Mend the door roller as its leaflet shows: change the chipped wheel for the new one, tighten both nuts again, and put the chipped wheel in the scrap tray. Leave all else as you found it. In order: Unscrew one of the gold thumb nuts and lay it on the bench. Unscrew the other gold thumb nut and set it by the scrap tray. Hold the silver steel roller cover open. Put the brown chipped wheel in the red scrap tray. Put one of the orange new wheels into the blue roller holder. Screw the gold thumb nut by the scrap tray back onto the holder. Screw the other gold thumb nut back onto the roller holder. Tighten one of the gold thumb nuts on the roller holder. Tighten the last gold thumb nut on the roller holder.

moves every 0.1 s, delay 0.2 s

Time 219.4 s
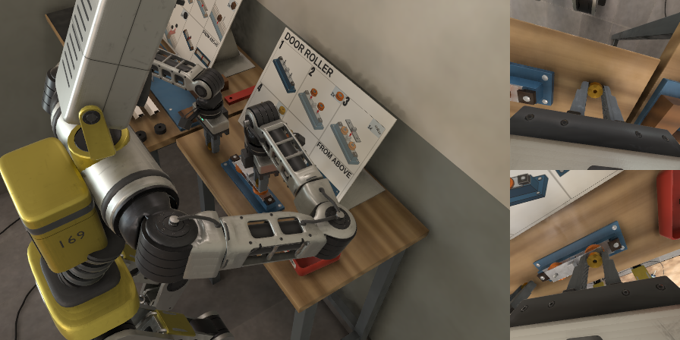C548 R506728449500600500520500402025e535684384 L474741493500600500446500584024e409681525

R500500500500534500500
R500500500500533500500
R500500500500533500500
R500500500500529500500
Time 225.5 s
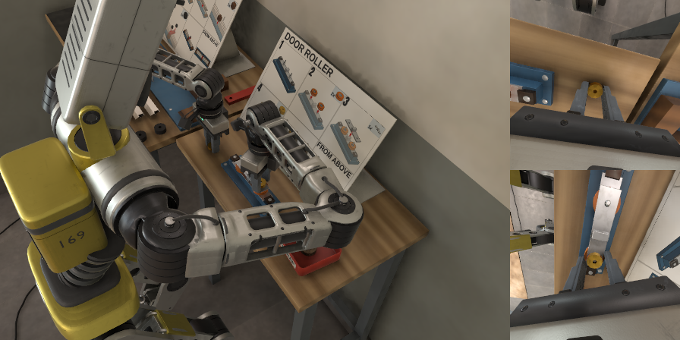C548 R506729449500600500555500584029e537675384 L474741493500600500446500584024e409681525

hold
R500500500500500500497
hold
R500500500501500500497
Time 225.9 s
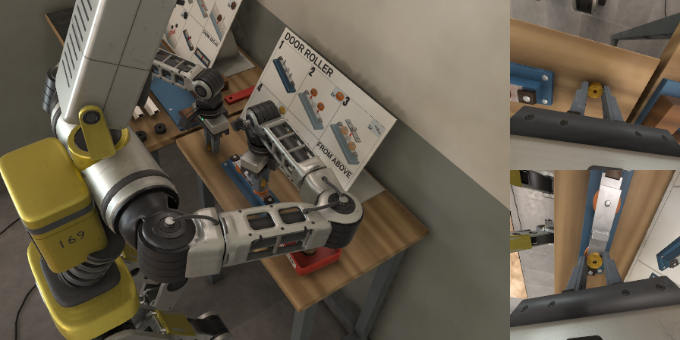C548 R506729449500600500555500584025e537675384 L474741493500600500446500584024e409681525

hold
R500500500500500500500
hold
hold
hold
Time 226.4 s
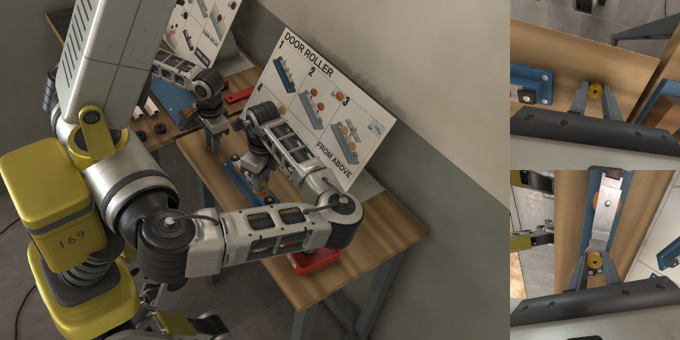C548 R506729449500600500555500584024e537675384 L474741493500600500446500584024e409681525

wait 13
R500500500500506500500
R500500500500522500500
R500500500500534500500
R500500500500539500500
R500500500500539500500
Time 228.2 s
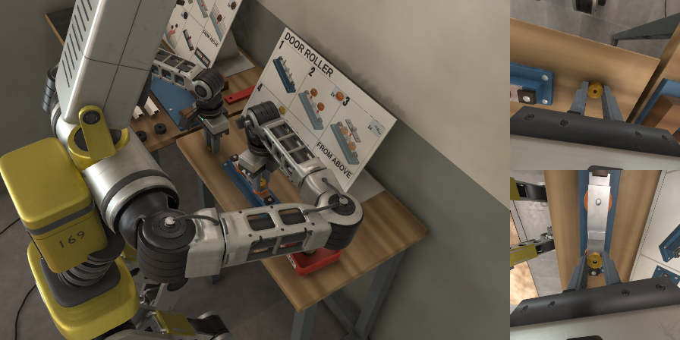C548 R506729449500600500576500564024e537676384 L474741493500600500446500584024e409681525

R500500500500539500500
R500500500500540500500
R500500500500540500500
R500500500500539500500
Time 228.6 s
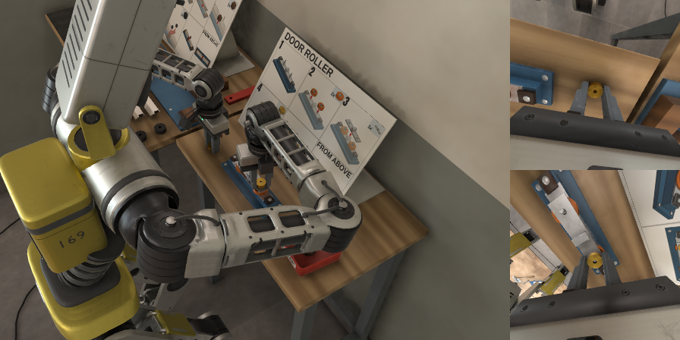C548 R506729449500600500599500510025e537678384 L474741493500600500446500584024e409681525

R500500500500539500500
R500500500500540500500
R500500500500540500500
R500500500500539500500
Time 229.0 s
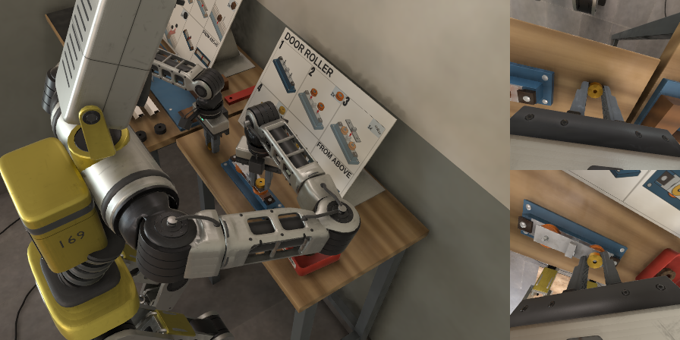C548 R506729449500600500591500459025e536680384 L474741493500600500446500584024e409681525

R500500500500539500500
R500500500500539500500
R500500500500539500500
R500500500500540500500
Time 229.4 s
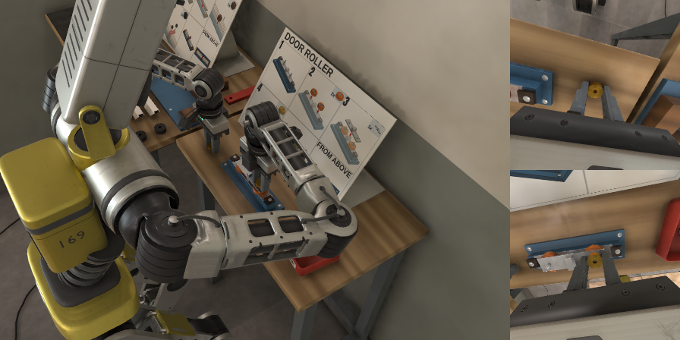C548 R506729449500600500546500411025e535683384 L474741493500600500446500584024e409681525

R500500500500540500500
R500500500500539500500
R500500500500539500500
R500500500500539500500
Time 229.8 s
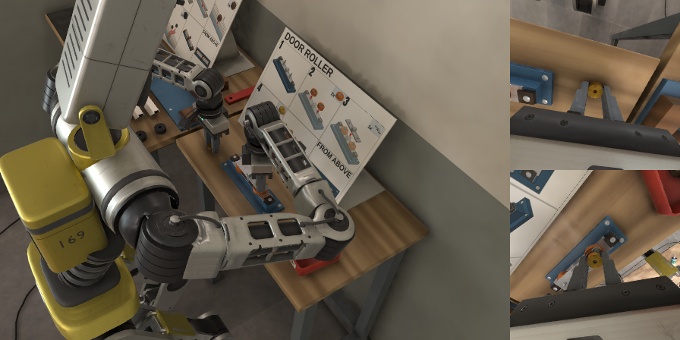C548 R506729450500600500488500401025e534685384 L474741493500600500446500584024e409681525

R500500500500533500500
R500500500500518500500
R500500500500506500500
hold
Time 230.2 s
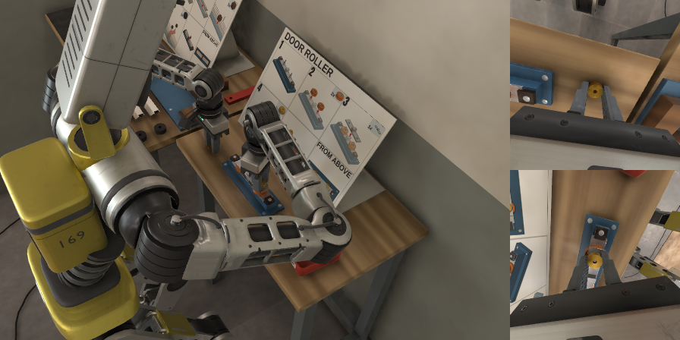C548 R506729450500600500447500415025e533688384 L474741493500600500446500584024e409681525

hold
R500500500500500500514
hold
hold
hold
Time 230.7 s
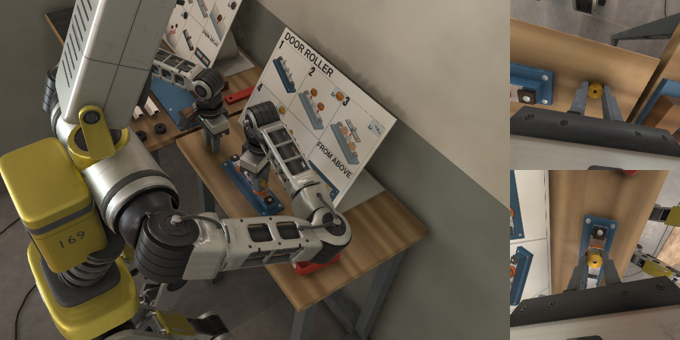C548 R506729450500600500445500417038e533688384 L474741493500600500446500584024e409681525

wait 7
R500500500500495500500
R500500500500483500500
R500500500500474500500
R500500500500470500500
